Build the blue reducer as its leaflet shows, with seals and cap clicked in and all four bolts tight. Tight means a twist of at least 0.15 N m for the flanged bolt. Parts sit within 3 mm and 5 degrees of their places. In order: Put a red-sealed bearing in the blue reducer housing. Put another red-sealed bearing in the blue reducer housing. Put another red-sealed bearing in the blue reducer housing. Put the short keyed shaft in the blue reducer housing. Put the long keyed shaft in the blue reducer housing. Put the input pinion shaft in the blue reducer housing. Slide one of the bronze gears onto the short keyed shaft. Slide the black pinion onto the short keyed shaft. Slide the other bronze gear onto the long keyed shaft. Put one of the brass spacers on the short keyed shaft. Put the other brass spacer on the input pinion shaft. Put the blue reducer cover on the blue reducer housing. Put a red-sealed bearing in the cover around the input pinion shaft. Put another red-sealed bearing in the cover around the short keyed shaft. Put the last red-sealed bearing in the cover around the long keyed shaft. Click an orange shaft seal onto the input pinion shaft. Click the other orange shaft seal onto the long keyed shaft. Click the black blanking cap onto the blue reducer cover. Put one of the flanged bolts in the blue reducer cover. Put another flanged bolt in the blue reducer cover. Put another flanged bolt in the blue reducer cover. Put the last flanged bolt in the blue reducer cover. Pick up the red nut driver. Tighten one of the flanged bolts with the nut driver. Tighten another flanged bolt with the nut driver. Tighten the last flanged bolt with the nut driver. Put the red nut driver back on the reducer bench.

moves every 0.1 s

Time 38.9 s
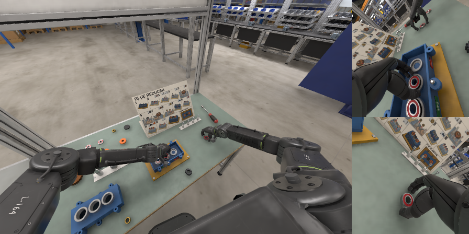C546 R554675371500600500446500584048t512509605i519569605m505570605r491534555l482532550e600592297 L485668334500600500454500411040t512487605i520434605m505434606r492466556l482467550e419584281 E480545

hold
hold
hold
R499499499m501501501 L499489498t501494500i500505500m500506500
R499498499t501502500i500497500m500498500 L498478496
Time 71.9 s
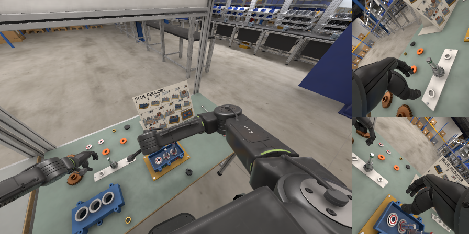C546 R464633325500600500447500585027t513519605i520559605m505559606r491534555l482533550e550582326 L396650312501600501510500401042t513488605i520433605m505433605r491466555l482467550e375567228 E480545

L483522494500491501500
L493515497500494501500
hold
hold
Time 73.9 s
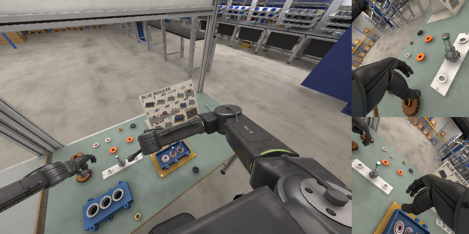C546 R463633324500600500447500585027t513519605i520559605m505559606r491534555l482533550e548582325 L392655311500600500517500402042t513488605i520433605m505433605r491466555l482467550e375571228 E480545

B501546501
B501537501
B501524501
hold
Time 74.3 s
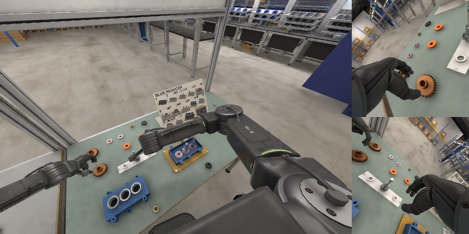C545 R466633325501600500447500585027t513519605i520559605m505559606r491534555l482533550e553582327 L394656312501600501517500402042t513488605i520433605m505433605r491466555l482467550e379571229 E480545

hold
hold
hold
hold
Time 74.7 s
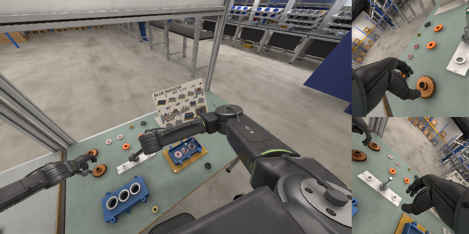C546 R464633325500600500447500585027t513519605i520559605m505559606r491534555l482533550e549582325 L393655311500600500517500402042t513488605i520433605m505433605r491466555l482467550e375571228 E480545

hold
hold
hold
hold
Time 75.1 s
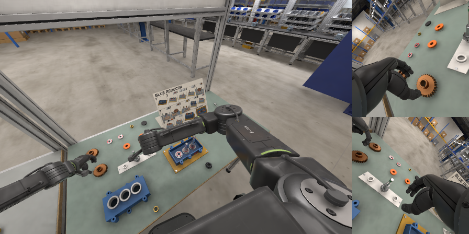C546 R464633325500600500447500585027t513519605i520559605m505559606r491534555l482533550e551582326 L393655312500600500517500402042t513488605i520433605m505433605r491466555l482467550e376571228 E480545

R491500502e488494502
R478501505e475486504
R462502509e458478504
R452503511e450473502
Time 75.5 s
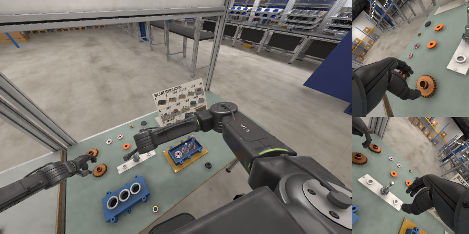C546 R458633326500600500447501585027t513519605i520559605m505559606r491534555l482533550e543578327 L393655311500600500517500402042t513488605i520433605m505433605r491466555l482467550e376571228 E480545

R453506512e452479498
R460509510 L501499499
R475512507
R488512503
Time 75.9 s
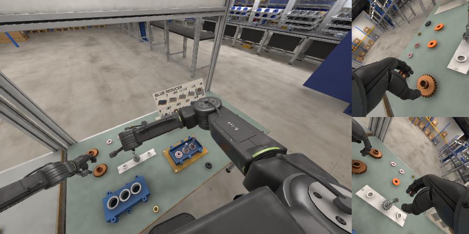C546 R445636330501600499447501585027t513519605i520559605m505559606r491534555l482533550e530574325 L393655311500600500517500402042t513488605i520433605m505433605r491466555l482467550e377571228 E480545

R497509500
R501505499
hold
hold
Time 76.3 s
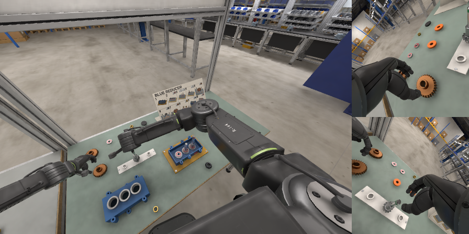C546 R443639330500600500447500585027t513519605i520559605m505559606r491534555l482533550e528575325 L393655311500600500517500402042t513488605i520433605m505433605r491466555l482467550e376571228 E480545

hold
hold
R500511499502500501500 L493499509500496500500
R498523499505500501500 L484499520500492500500
R498533498506500502500 L471499534500487500500
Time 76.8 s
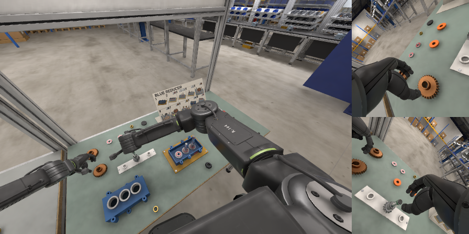C546 R443642330500600502447499585027t513519605i520559605m505559606r491534555l482533550e528577324 L391655314500600500521500402042t513488605i520433605m505433605r491467555l482467550e376571230 E480545

R499535499506500502500e493519491 L463499544500483500500
R501531499 L458498549500481501500
R502523499t500504500i500497500m500497500 L457498551500480501500
R502513499t500506500i500495500m500494500 L461501546500482501500e522508548
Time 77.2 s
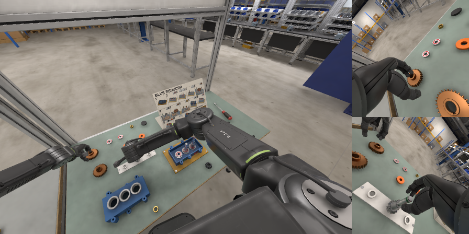C546 R442652330498600507447494584025t513520605i520558605m505558606r491534555l482533550e526583321 L378655329501600500539499408042t513488605i520433605m505433605r491467555l482467550e380573242 E480545

R502506499501500500500t500506500i500495500 L468505538501484501500e523510544
Rt500505500i500495500m500494500 L479509525501489501500
Rt500505500i500495500m500494500 L489512513501493502500
Rt500505500i500495500m500494500 L496510504
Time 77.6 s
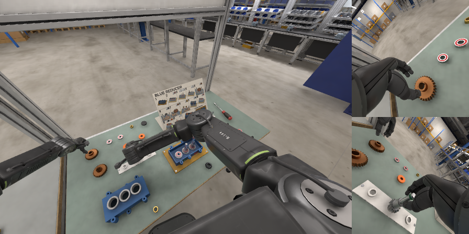C546 R442654330498600507447493584013t513526605i520552605m505551606r491534555l482533550e526584320 L369658338501600500551499414042t513488605i520433605m505433605r491467555l482467550e386576253 E480545

Ri500494500m500494500
Rt500501499m500499499 L501501500
Rt500509498i499498499m500497498
Rt501515495i499497498m500495497r500500498l500500498
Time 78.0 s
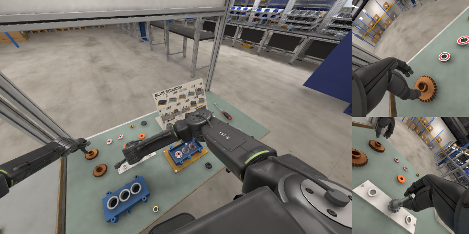C546 R442654330498600507447493584009t513527605i520548606m505548606r491534555l482533550e526584321 L368660339500600500553500415042t513488605i520433605m505433605r491467555l482467550e387577255 E480545

Rt501517495i499495498m500494497 L502499499500500500500
R501496499i499494498m500493497r500500497l501500498
R501493499t501514495i498493497l501500498
R501489499m499492496r500500498
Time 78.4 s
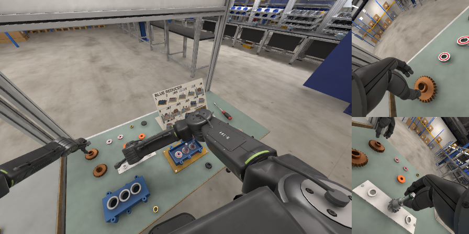C546 R442654330499600507447493584007t513529605i520549606m506549606r491534552l482533547e526584320 L369660339500600500553500415042t513488605i520433605m505433605r491467555l482467550e387577254 E480545

R501486499t502515494i498492497m499491496r500500498l500500498
R502482499r500500498l500500498
R502479499m500492496r500500498
R502483499m500493497r500501498l500501498
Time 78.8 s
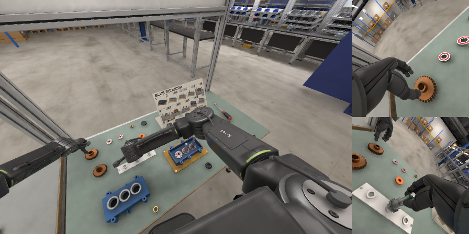C546 R443649330498600507447493584006t514529604i520549606m505547605r492533550l482533545e527582322 L369660339500600500553500415042t513488605i520433605m505433605r491467555l482467550e388577254 E480545

hold
hold
Rt500515495i498491497r500501499l500501499
hold
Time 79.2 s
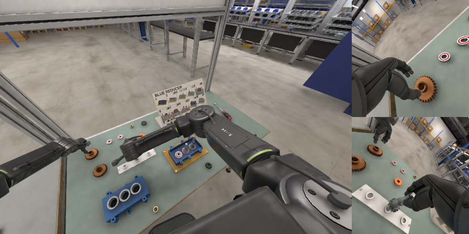C546 R443647330499600507447493584006t514529604i520550606m505547606r492535548l482534544e527581322 L369660339500600500553500415042t513488605i520433605m505433605r491467555l482467550e387577254 E480545

hold
hold
Rr500501499
L502498498
hold
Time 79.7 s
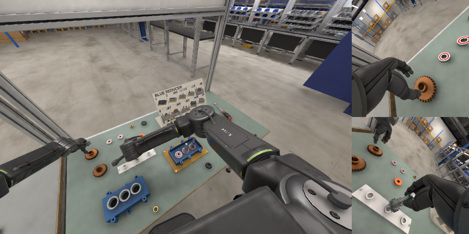C546 R442647330499600507447493584007t513529605i520549606m505547606r492536547l482535543e527581322 L369660339500600500553500415042t513488605i520433605m505433605r491467555l482467550e387577254 E480545

hold
hold
R515496501
R530494502499500500500e525492510
R548491505498500500500e543488514
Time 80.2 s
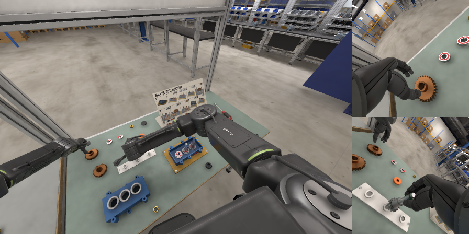C546 R446646330498600507447493584006t513529605i520549606m505547606r492536547l482535543e531580323 L369660339500600500553500415042t513488605i520433605m505433605r491467555l482467550e388577254 E480545

R561489506e556486514
R570487507497500500500e565485511
R573487507497500499500e569482507
R574486507497500499500e571482501
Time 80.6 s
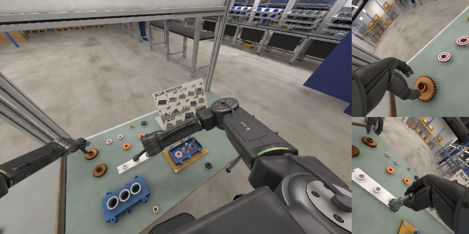C546 R466643332498600505446495584006t513529605i520549606m505547606r492536547l482535543e550575327 L369660339500600500553500415042t513488605i520433605m505433605r491467555l482467550e387577254 E480545

R574487507497500499500e571481495 L501499498
R574488507497500499500e571480489
R572491507
R566497506497500499500
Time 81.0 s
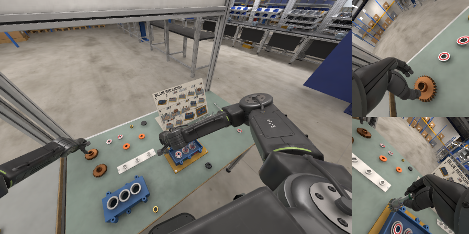C546 R489639335499600502446497584006t513529605i520549606m505547606r492536547l482535543e573569325 L368660339500600500553500415042t513488605i520433605m505433605r491467555l482467550e387577254 E480545

R557504505
R539510503
R523513501
R510510500
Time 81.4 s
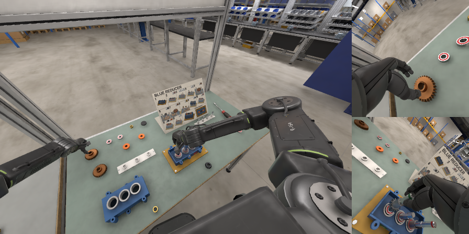C546 R504642337499600500446499584006t513529605i520549606m505547606r492536547l482535543e587568319 L368660339500600500553500415042t513488605i520433605m505433605r491467555l482467550e386577254 E480545

hold
R501501499
hold
hold
hold
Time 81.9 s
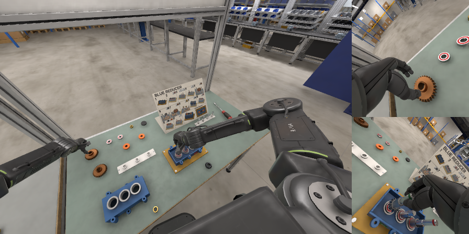C546 R505643337500600500446500584006t513529605i520549606m505547606r492536547l482535543e588569318 L368660339500600500553500415042t513488605i520433605m505433605r491467555l482467550e387577254 E480545

hold
R500499498
R499499498
hold
hold
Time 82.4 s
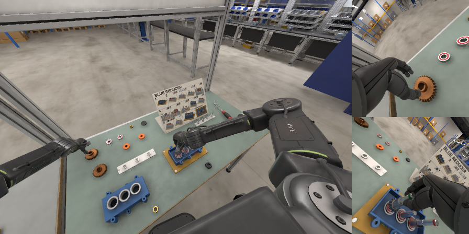C546 R505643336500600500446500584006t513529605i520549606m505547606r492536547l482535543e587569318 L368660339500600500553500415042t513488605i520433605m505433605r491467555l482467550e387577254 E480545

hold
R501501498502500500500
R502504497504500501500
R503506497506500501500
R503506497506500502500
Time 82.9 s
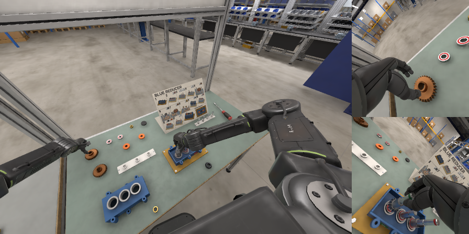C546 R505644336499600503446497584006t513529605i520549606m505547606r492536547l482535543e588571318 L368660339500600500553500415042t513488605i520433605m505433605r491467555l482467550e387577254 E480545

R502505497
Re497501501
hold
hold
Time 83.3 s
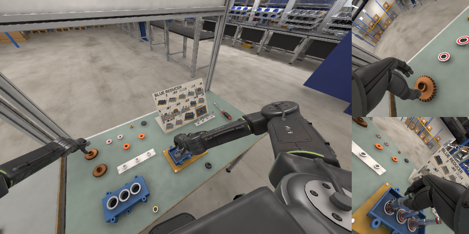C546 R505646336498600507446493584006t513529605i520549606m505547606r492536547l482535543e587572318 L368660339500600500553500415042t513488605i520433605m505433605r491467555l482467550e387577254 E480545

hold
hold
R501500501
R502501502
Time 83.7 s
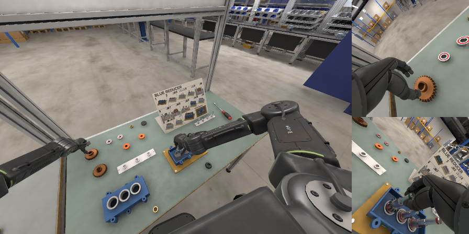C546 R505646336498600507446493584006t513529605i520549606m505547606r492536547l482535543e587572318 L368660339500600500553500415042t513488605i520433605m505433605r491467555l482467550e387577254 E480545

R501503502
R501503500
R500503499
R501503499
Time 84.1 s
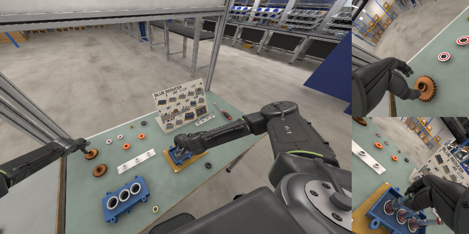C546 R505648337498600507446493584006t513529605i520549606m505547606r492536547l482535543e587572318 L368660339500600500553500415042t513488605i520433605m505433605r491467555l482467550e387577254 E480545

R501503499
R501503499
R500503499
R500503499
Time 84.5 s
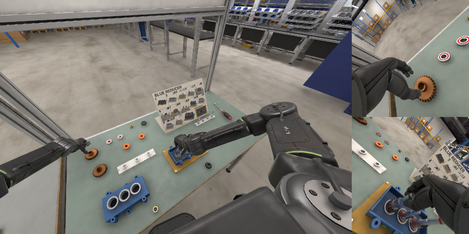C546 R505649337498600507446493584006t513529605i520549606m505547606r492536547l482535543e587573318 L368660339500600500553500415042t513488605i520433605m505433605r491467555l482467550e387577254 E480545

hold
hold
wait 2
R501500498
R501501498
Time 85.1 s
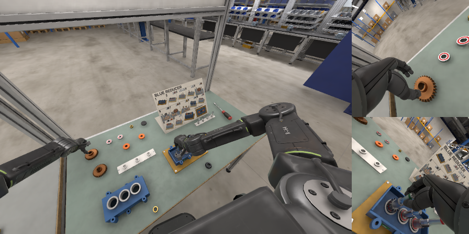C546 R505650337498600507446493584006t513529605i520549606m505547606r492536547l482535543e587573318 L368660339500600500553500415042t513488605i520433605m505433605r491467555l482467550e387577254 E480545

hold
R500501499
hold
hold
hold
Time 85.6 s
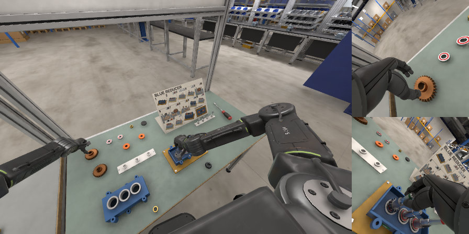C546 R505650337498600507446493584006t513529605i520549606m505547606r492536547l482535543e587574318 L368660339500600500553500415042t513488605i520433605m505433605r491467555l482467550e387577254 E480545

R501501499500501500500t501508498i499495499m500497499 L500508499
Rt501500500i500499500m500499500 L500517499
Rt500499500i500501500m500501500 L500525499
R501499499t500499500i500502500m500502500 L500527499
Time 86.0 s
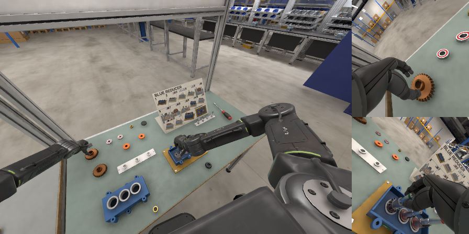C546 R505651337498600507447493585010t513527605i521550606m505548606r492536547l482535543e587574318 L368665339500600500553500415042t513488605i520433605m505433605r491467555l482467550e389580256 E480545

R501489499t500499500i500502500m500503500 L500523499
R501477498500499500500t500501500i500499500m500499500 L501517499t500497499i500502500m500502500
R502469494t500496500i500504500m500505500r500500501l500500501 L501510498t500491499i500508500m500508500
R504470488498499499500t500491499i499510499m500511499r500500503l501498502 Lt500488500i500512500m500512500
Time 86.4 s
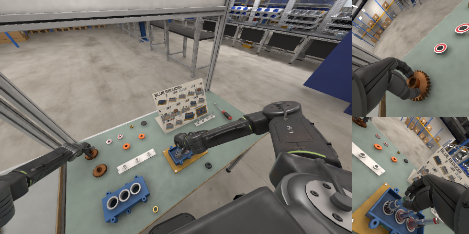C546 R506644336498600507446493584015t513525605i521553606m505552606r492536548l482535543e588571317 L368671339500600500553500415032t513483604i520438605m505438605r491467555l482467550e392585258 E480545

R508479479496500498500t500486499i499515499m500516499r500499503l501498503e508487498 L501501498t500489500i500511500m500512500
R510488471495500498500t500485500i500516500m500517500r500498505l501498503e508491497 Lt500503500i500511500m500511500
R510496472495500498500i500510500m500511500l500500504 Lt500491497i499503499m500503498r500500499l500500499
R508499476496500499500r500500503 Lt502477492i498508496m499507495r500500498l501500498
